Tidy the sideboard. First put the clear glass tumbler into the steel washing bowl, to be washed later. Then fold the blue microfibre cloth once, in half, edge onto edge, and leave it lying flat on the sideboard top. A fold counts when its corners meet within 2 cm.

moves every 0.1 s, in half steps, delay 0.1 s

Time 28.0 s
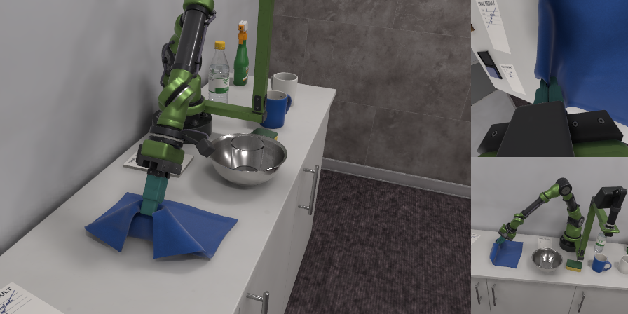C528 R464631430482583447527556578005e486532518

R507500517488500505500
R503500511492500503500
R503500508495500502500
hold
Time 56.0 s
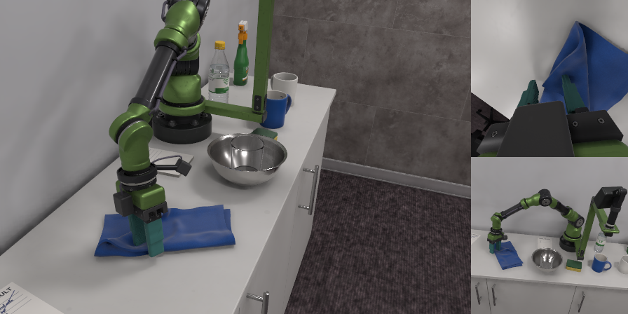C528 R464646424511599487435517575045e478550496

hold
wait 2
R500502500500500500495
hold
R501504498
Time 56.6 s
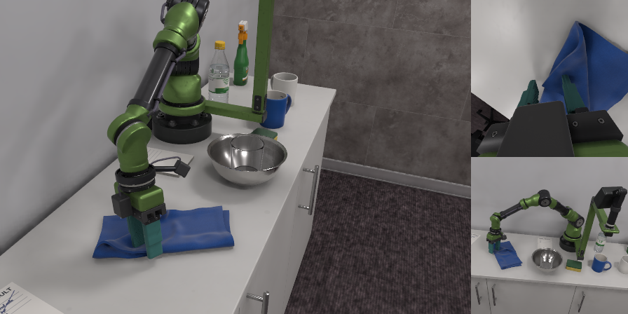C528 R464646423511599487436517575045e477551495

R501504498500500500495
hold
R502502501498500499495
hold
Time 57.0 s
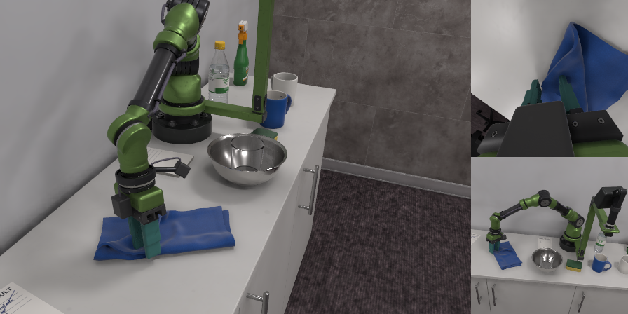C528 R464646423510599488436516575035e478551495

R501502498500500500495
hold
R500500500500500500497
hold
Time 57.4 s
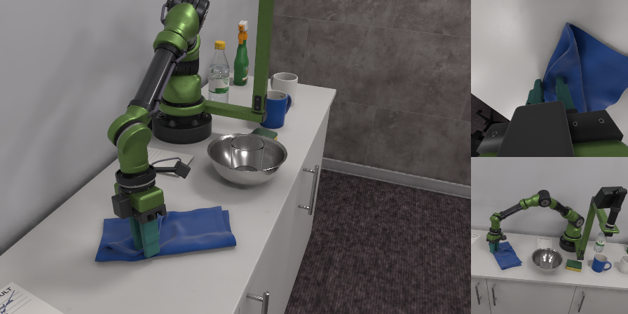C528 R464646423510599487436516575025e478551495

hold
hold
R500502500
hold
R500502500500500500505
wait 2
R500502500
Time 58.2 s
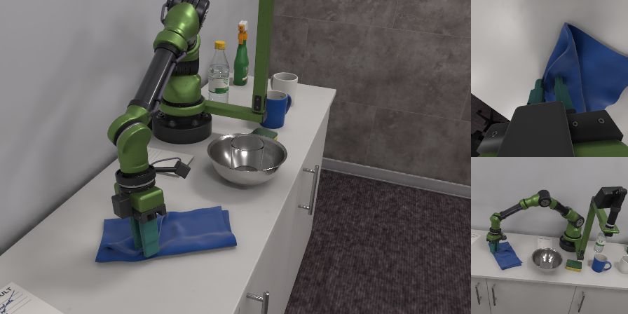C528 R464646423510599487436516575027e478551495

R500504500500500500497
hold
hold
hold
hold
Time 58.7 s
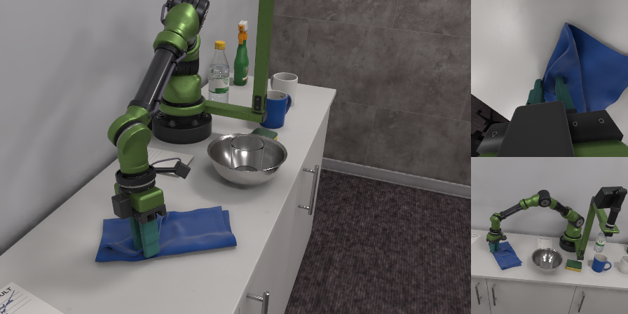C528 R464646423510599487436516575024e478551495

hold
R500502500500500500495
hold
R503502499498500499495
hold
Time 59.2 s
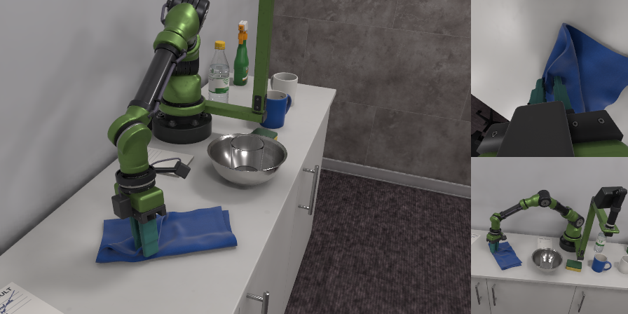C528 R464646423510599487436516575014e478551495

R500500500501500498496
hold
R500502500500500500497
hold
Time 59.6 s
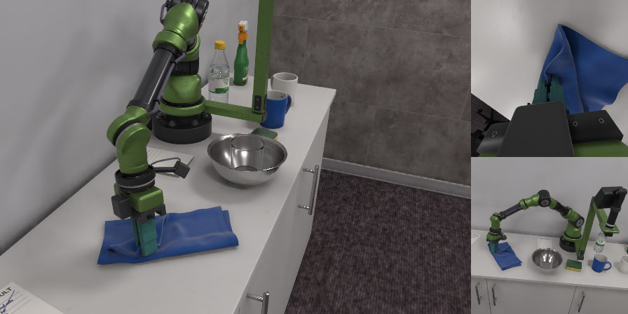C528 R464646423511599487436517575005e477551495

R501500498500500500497
hold
R500502500
hold
hold
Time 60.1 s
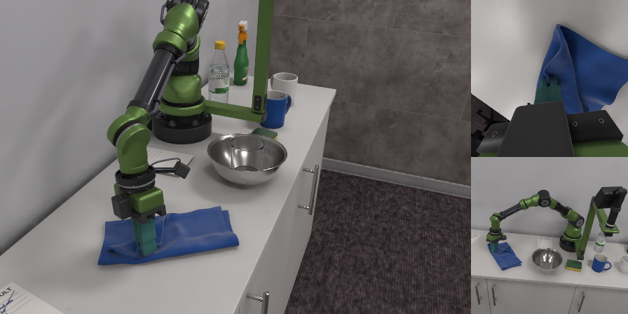C528 R464646423511599487436517575004e477551495

R500500500500500500505
hold
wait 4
R500498500
R500494500498500499500
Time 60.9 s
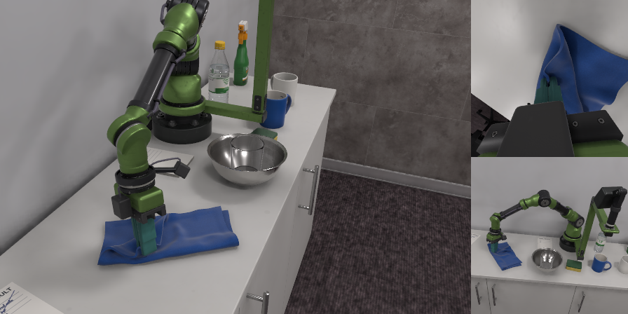C528 R464646423511599487436517575004e477551495

R497488501
R495484504498500499500
R493478505498500499500
R490474506497498496500
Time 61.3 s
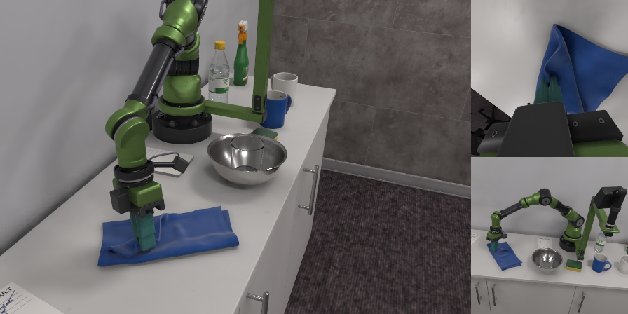C528 R464644424511598486436518574004e477550496

R488474510496498495500
R486478513496500495500
R479480518494498495500
R475480523494498495500
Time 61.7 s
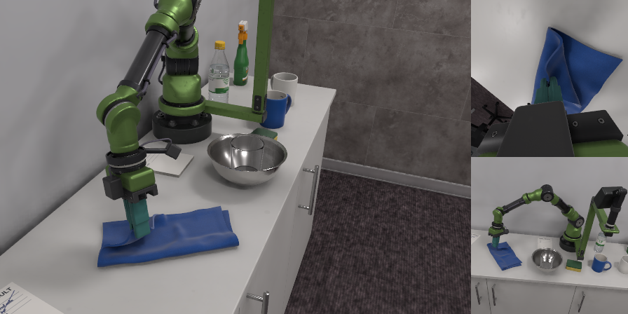C528 R461639426514598483436522573004e474545500

R473484526495498493500
R473488529493496492500
R473494529492496494500
R473500526492496494500
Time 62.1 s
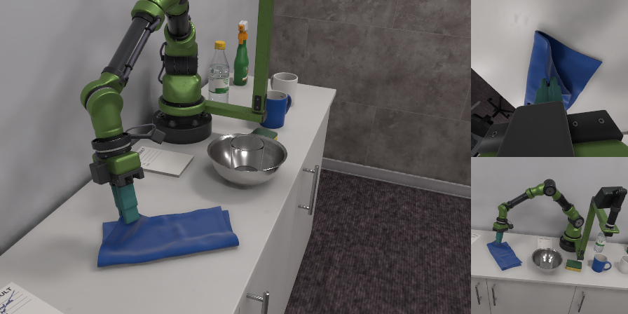C528 R454635432520595478435530570004e469539505

R476506524495496493500
R477512522496496495500
R481518519496496495500
R485518515496496495500
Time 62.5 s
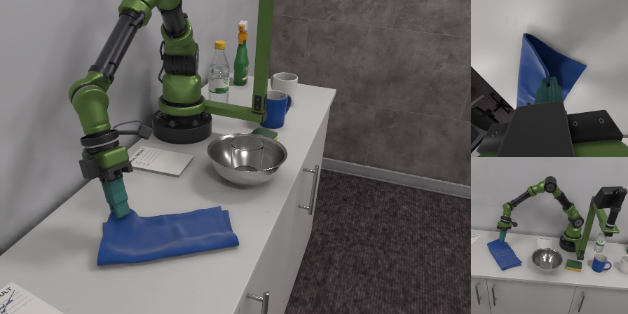C528 R449637437525594475434535567004e463537508

R491518513
R494516511496498498500
R495514506
R496510503
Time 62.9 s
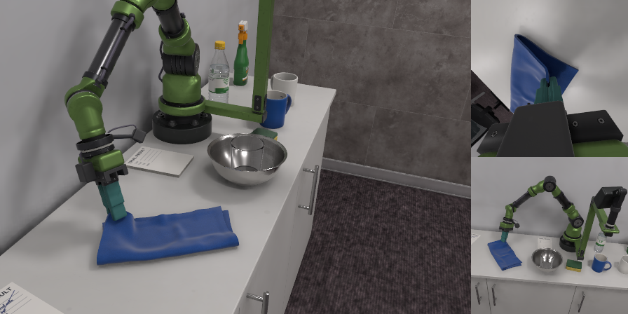C528 R447640440527592473434539564004e459537508

R499506502501500498500
hold
hold
R500504500
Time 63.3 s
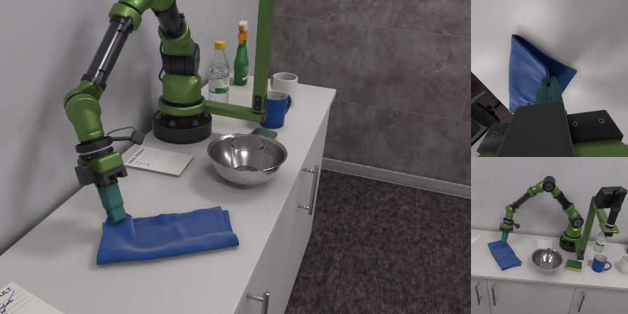C528 R447642440528592473434539564004e458537508

R499508502
R497510505
R496512507
R497510505
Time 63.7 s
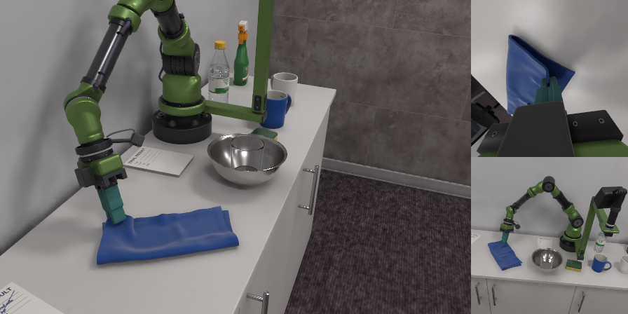C528 R447643441528592473434539564004e458538507

R499508502
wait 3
R500500500500500500533
hold
hold
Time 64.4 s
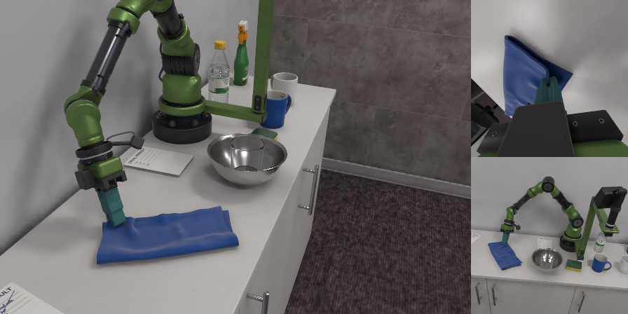C528 R446645442528592473434539565004e457538507

hold
hold
hold
hold
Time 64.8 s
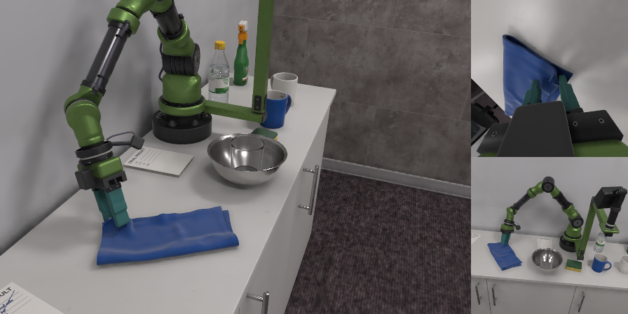C528 R446645442528592473434539565037e457538507

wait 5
R497498501
R496496503
R494492503
R490490506
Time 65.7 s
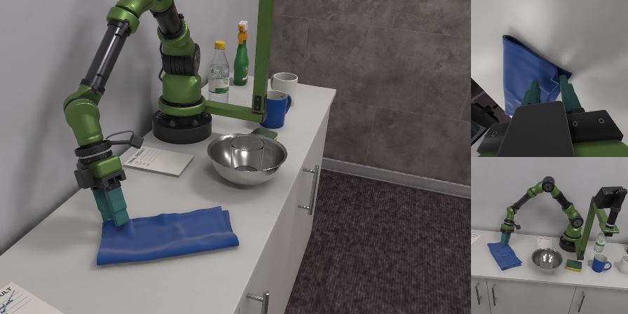C528 R446644442528592473434539564037e457538507

R490484506501500503500
R494478508
R498470508504496505500
R500464509508490506500
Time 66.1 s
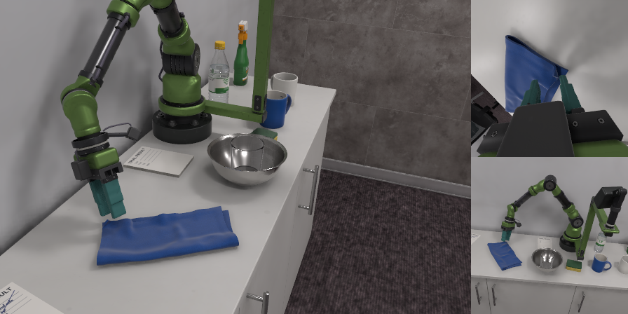C528 R444640444526593474433537565037e458536509

R509464509509484509500
R517468511508480511500
R530474511508476511500
R543478513508472511500
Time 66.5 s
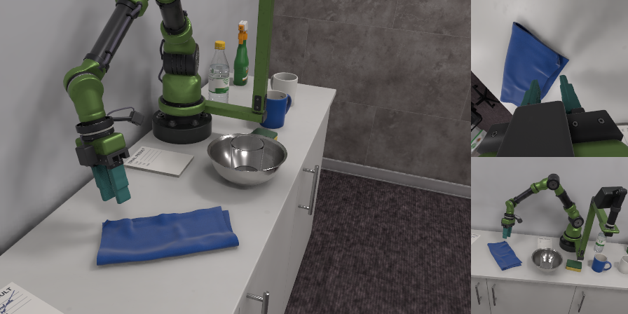C528 R447633446522596483423528557037e462533512

R555484515508468511500
R564490516507466513500
R570496514507466513500
R570498512505468512500
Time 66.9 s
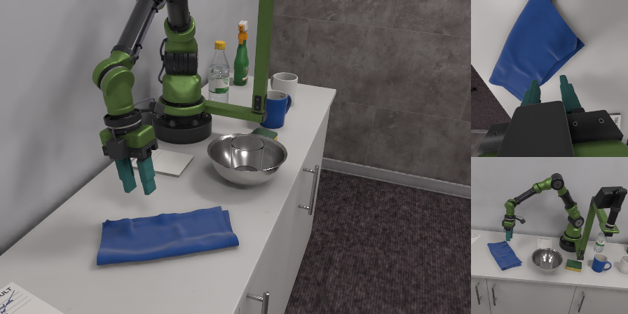C528 R459629449516598493409518538037e468531515

R568498513502470513500
R567500515502470513500
R565500514503470511500e538498509
R563500513503472511500e536500510
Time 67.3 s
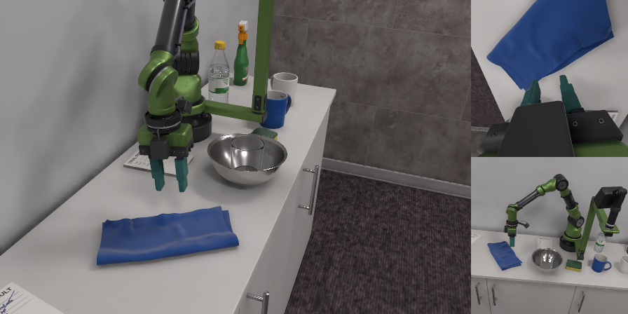C528 R475629452508600498402508515037e475530518

R557500512502474510500
R551500511500476509500
R542502511498480508500
R536506510499482506500
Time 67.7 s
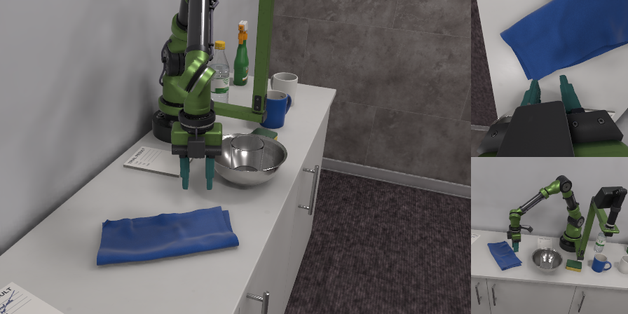C528 R487629454500600500400500496037e482530519

R529510509500484504500
R524514506500488504500
R520516506500490504500
R516514504500492504500
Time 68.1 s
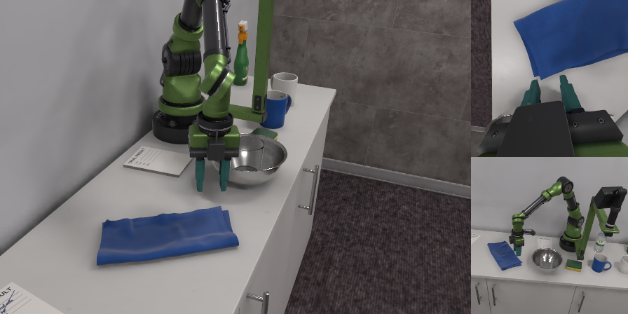C528 R492631456497600499401497486037e485530520

R512510504499494502500
R508506502500496500500
R504504502500498500500
R502502501
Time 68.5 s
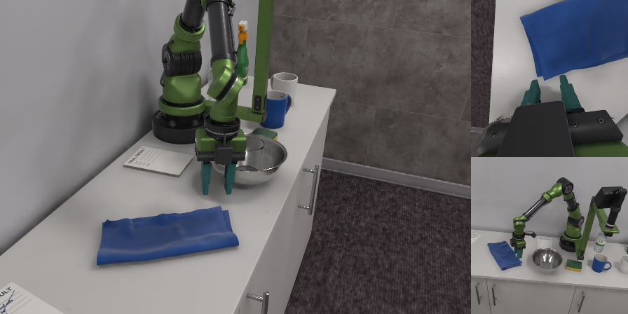C528 R495634456495600499402495481037e487531519

hold
hold
R496500498500502500495
R491500495500504500500
R481502492500510500500
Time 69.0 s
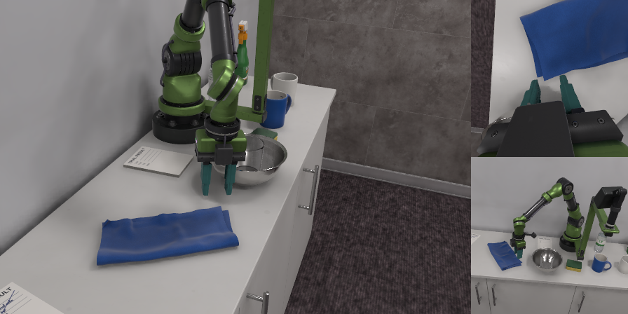C528 R495634456495600499402495481037e487531519

R473500491500514500500
R468498488501516498500
R461498484501520498495
R455498479500522500500
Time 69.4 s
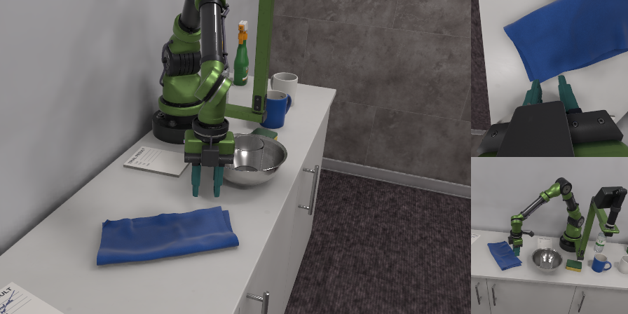C528 R488634454496600500400496493027e485531518

R449500476500524500495
R444498473499528497500
R438498472499530497495
R436498471499530497500
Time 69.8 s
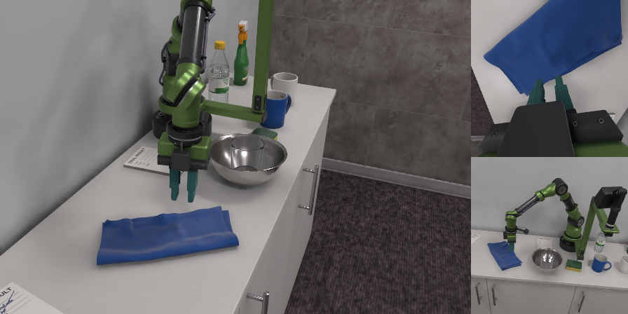C528 R478633449496600500401496510022e482533514

R436500471499532497495
R436504471499532497500
R437508474498530499497
R441514478498526499500
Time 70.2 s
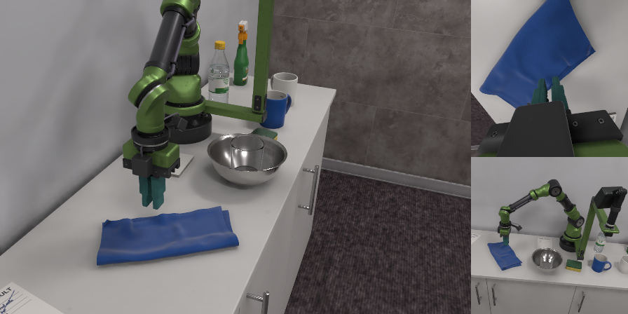C528 R464634443499600501406499533012e477537509

R448520486498524499500
R455524492498520499500
R460524495500516500500
R467522498500514500500
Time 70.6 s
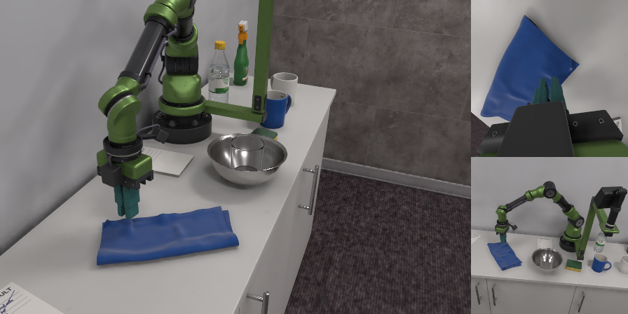C528 R453638440500600500413500550009e473541504

R473520499500510500503
R479516500500506500503
R488510501500504500503
R496504500500502500497
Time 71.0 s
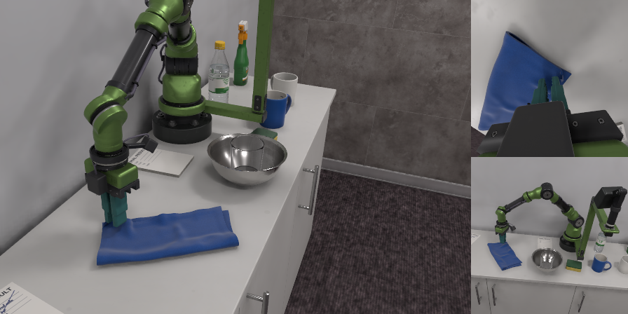C528 R446642440500600500418500557012e470543501

hold
R500500500
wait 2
R500500500
hold
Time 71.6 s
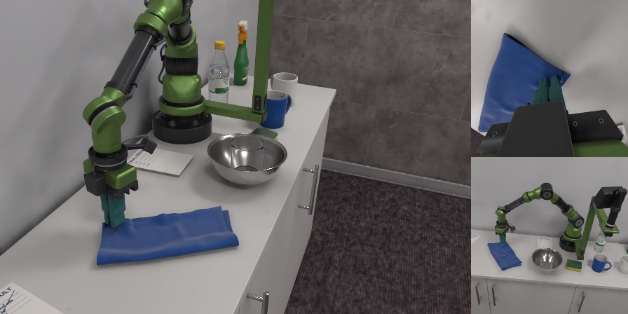C528 R446643440500600500418500558007e470544501

R500500500500500500503
R500500500500500500503
R500500500500500500503
R499502502500500500503
R499506502498500499497
R499508502
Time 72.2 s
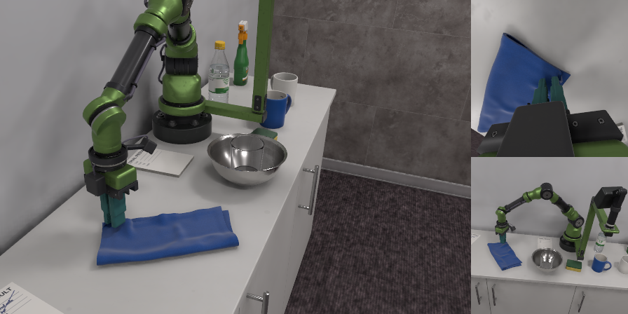C528 R446643440500600500418500558006e470544501

R498508504
R495508506
R490508506
R487508507
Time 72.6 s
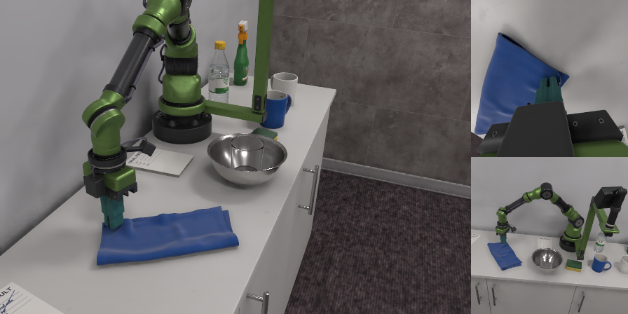C528 R445645441500600500418500558004e469544500

R489506508
R489506508
R489506508
R489506508
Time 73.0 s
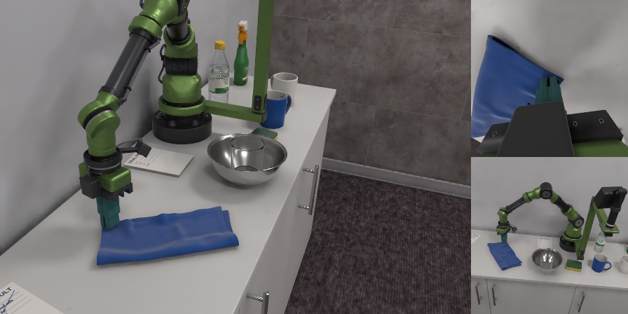C528 R442646442500600500418501558004e468544500

R492504507
R495504504
R496502503
hold
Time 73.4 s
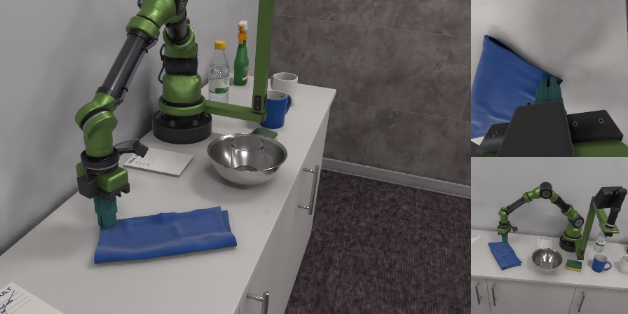C528 R441647444500600500418501558004e467544501

hold
R500502500
hold
hold
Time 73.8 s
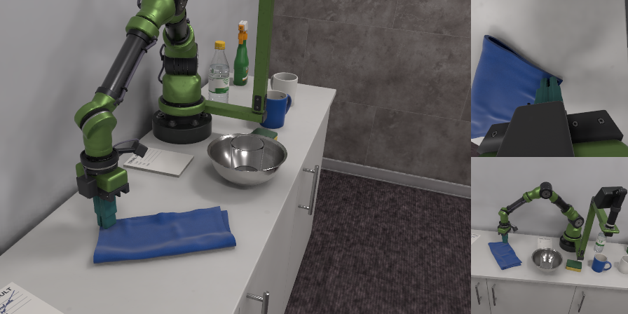C528 R440647444500600500418501558004e467544501

hold
hold
R500502500
R500504500
hold
hold
R500504500
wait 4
R500504500
hold
hold
hold
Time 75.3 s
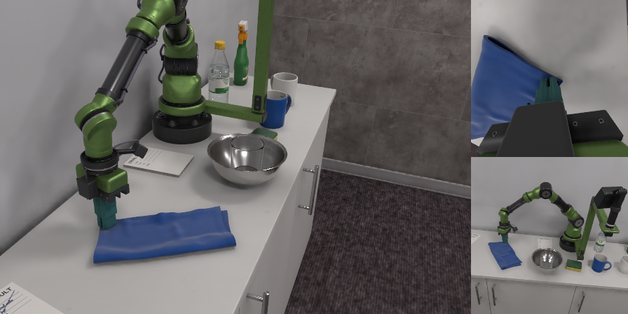C528 R440648444500600500418501558004e467544500

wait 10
R500498500
R500490500
R501480498
R505472498
R510470498
